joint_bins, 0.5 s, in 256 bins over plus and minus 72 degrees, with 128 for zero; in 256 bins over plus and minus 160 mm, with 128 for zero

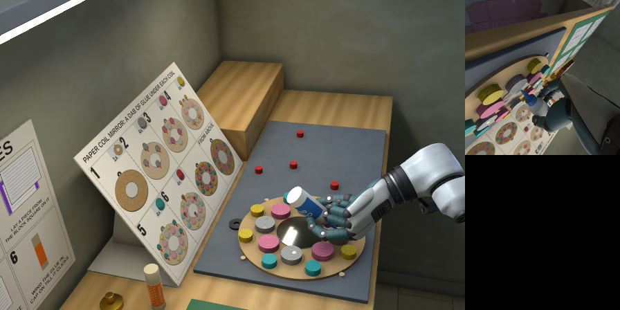R joints -35 13 115 -12 -16 -77, 344 -332 83, 76 -60 -23, 49 77 -40, 29, tips 15 21 125, 23 65 126, 6 65 125, -10 43 56, -22 42 51. Torso joints 435. Base. Camera 553 383 684, -7 -85 -53, -99 12 -7

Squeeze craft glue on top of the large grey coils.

128 127 126 129 129 126 39 128 128 128 128 128 128 128 128 128 128 128 128 128 128 128 128 128 128 128
